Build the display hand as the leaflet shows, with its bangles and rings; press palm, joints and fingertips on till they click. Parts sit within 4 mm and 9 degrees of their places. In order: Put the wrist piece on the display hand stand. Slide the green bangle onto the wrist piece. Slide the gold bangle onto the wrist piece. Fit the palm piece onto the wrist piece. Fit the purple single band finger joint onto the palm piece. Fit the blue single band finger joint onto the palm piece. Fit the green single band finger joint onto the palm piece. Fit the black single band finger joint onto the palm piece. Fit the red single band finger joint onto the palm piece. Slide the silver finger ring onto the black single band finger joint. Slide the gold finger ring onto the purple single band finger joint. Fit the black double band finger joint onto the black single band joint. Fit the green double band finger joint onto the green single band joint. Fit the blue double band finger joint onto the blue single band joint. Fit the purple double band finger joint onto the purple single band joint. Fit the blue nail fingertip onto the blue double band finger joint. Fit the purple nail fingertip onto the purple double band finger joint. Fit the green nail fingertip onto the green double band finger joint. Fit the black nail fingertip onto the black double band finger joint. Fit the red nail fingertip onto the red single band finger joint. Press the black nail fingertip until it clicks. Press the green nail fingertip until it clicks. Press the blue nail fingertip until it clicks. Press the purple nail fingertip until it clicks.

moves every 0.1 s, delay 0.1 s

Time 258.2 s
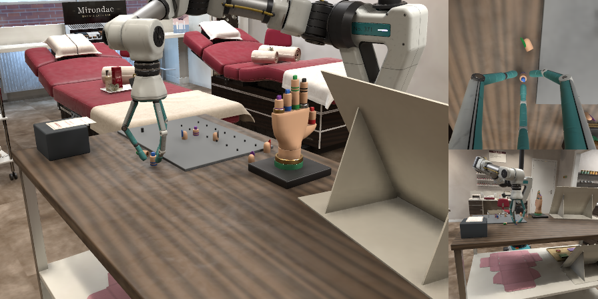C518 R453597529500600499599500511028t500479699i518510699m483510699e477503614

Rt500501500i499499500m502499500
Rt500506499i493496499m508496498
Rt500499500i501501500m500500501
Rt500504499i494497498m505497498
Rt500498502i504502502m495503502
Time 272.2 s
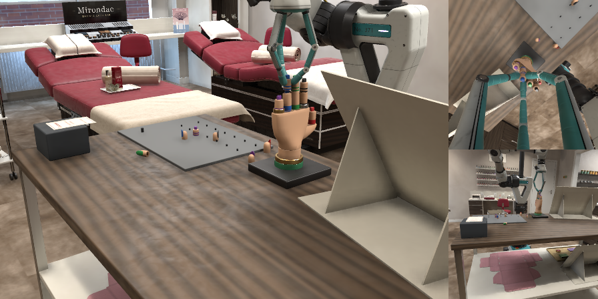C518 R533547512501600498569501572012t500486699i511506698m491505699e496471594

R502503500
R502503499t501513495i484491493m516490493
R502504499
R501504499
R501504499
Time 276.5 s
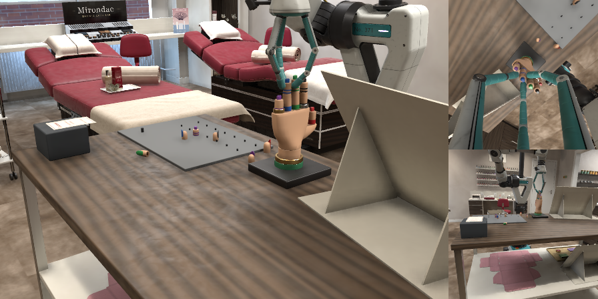C518 R533549512501600498569501572022t500480698i515508699m486508699e495472594

R501499500t500497501i504503501m495503501
R501498499i504503501
Rt500497501
R502498499m498501500
R502498500t500499500i501501500
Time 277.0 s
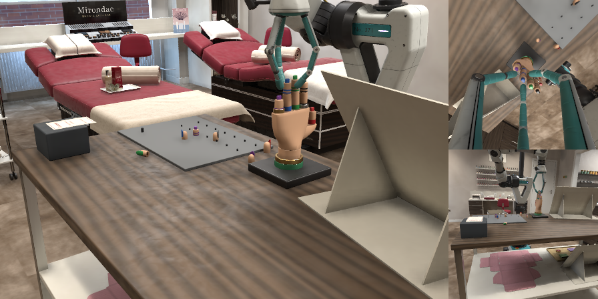C518 R533549512501600498569501572032t500477700i519511699m481511700e495472594

hold
hold
hold
R502495500
R502490500
R502482500
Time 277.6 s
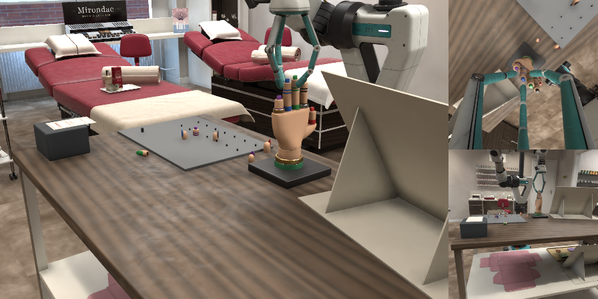C518 R533547512501600498569501572034t500477699i520512699m480512700e495471594

R501477500
R501474500
R500474502500498500500
R497477506500495500500
R493482511500492500500e498498515
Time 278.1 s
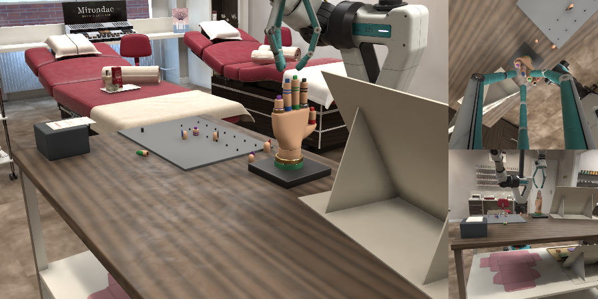C518 R532537512501600498567501574034t500477699i520512699m480512700e497469596

R487495519500488500500
R481508528500484501500
R475517535500481501500
R471521540501479500500
R470523541501478500500
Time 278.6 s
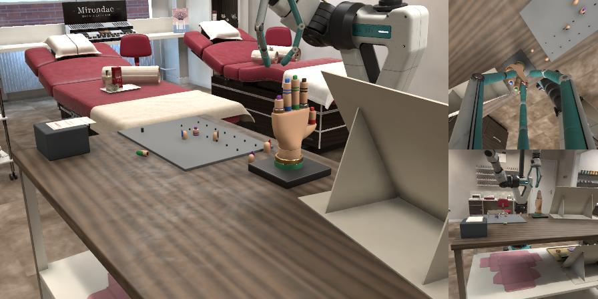C518 R523540525501600498547502588034t500477699i520512699m480512700e490474609

R469524541501478500500t500501500i499499500m502499500e481527545
R471524541501478501500m501500500
R472523540501478501500
R472523539501478501500
R470522538501478500500i501501500
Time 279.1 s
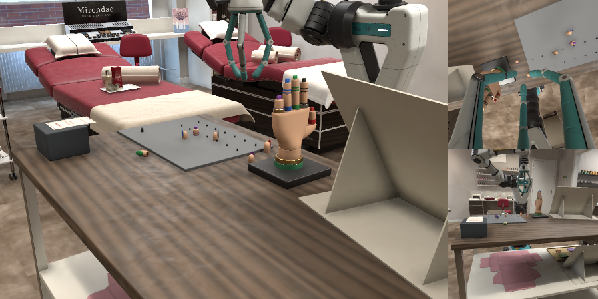C518 R509551543501600499514501599032t500478699i519511699m481511700e483487629

R470522539501478500500
R472522540500478500500e500529547
R473521541500478501500
R472521542500478501500i499499500
R471521542501478501500
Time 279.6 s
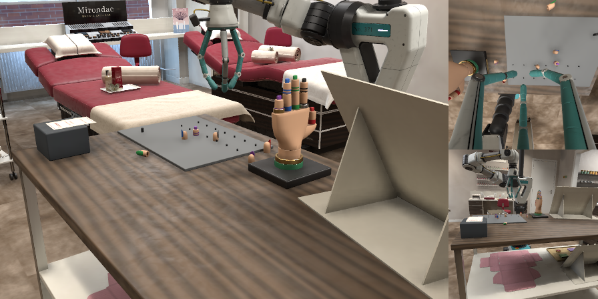C518 R495561561501600499480501598033t500478699i520512699m481512700e482499649

R471521542501478501500
R472522540501478501500
R474523537501479501500e514522537
R478524530501482501500
R483523522500485501500
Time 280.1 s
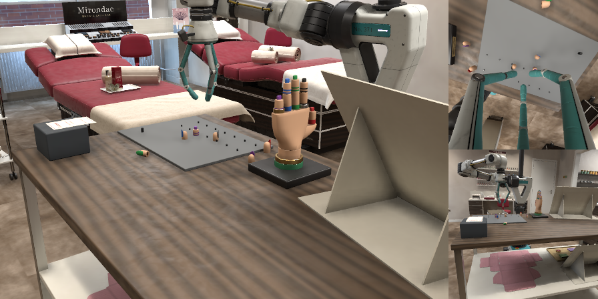C518 R481572578501600500450500587032t500478699i519511699m481512700e487510666

R490520514500488500500
R494517509500492500500
R496521506
R497526505
R498529504
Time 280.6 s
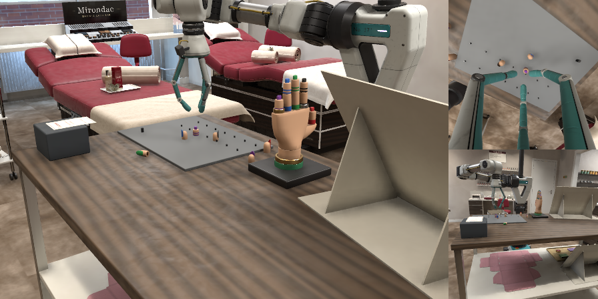C518 R477582583501600500440501580032t500478699i519511699m481512700e489515671

R499528502500500501500
R501524501
R501521500
R501516500
R501514500
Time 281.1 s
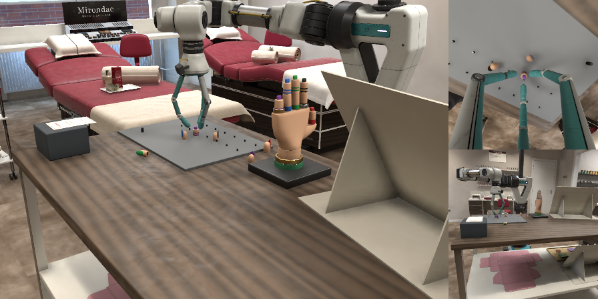C518 R477593584500600500440500580032t500478699i519511699m481512700e489518671

R501509499
R502506500
hold
R502501500
hold
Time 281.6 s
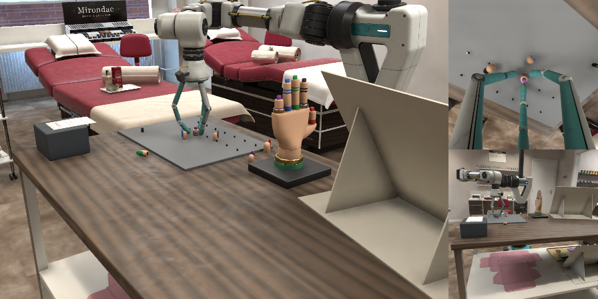C518 R477597584500600500440500580032t500478699i519511699m481512700e489519672

hold
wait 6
R500498501t500502500i498499500m502498500
R500498502t500503499i496498499m504497499
R500498502t500508498i490494497m511494497
R501498501t500503500i498499500m502499500
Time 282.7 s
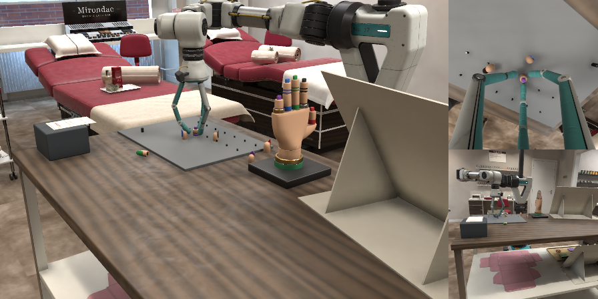C518 R476596584500600500440500580022t500482698i514508698m486508698e489519672

Rt500503500i496498499m505497499
Rt500508498i490494497m510494497
Rt500514495i483490493m517490493
hold
Rm515491494
